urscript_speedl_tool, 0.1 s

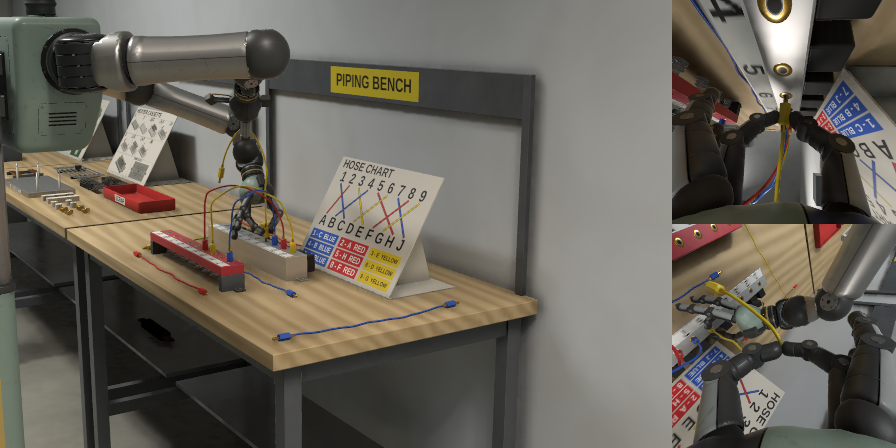R -230 255 2337, -13 64 76, -11 -77 63, 0, tips 0 -11 129, 23 77 145, 0 4 131, -23 86 142. L -180 514 2349, 24 77 -59, 91 3 41, 6, tips 0 13 144, 23 -78 145, 0 -11 145, -23 -82 144. Base. Camera 608, 0 21 98, 100 0 0

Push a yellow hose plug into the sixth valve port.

speedl(in_tool([0.002, -0.021, 0.016, 0.00, 0.00, 0.00]), a=5) # right
rq_move(255) # right
set_thumb([0.000, 0.000, 0.000]) # right
set_index([0.000, 0.000, 0.000]) # right
set_middle([0.000, 0.000, 0.000]) # right
set_ring([0.000, 0.000, 0.000]) # right
speedl(in_tool([0.026, -0.006, 0.014, 0.00, 0.00, 0.00]), a=5) # left
rq_move(255) # left
set_thumb([0.000, 0.000, 0.000]) # left
set_index([0.000, 0.000, 0.000]) # left
set_middle([0.000, 0.000, 0.000]) # left
set_ring([0.000, 0.000, 0.000]) # left
set_base([0.000, 0.000, 0.00])
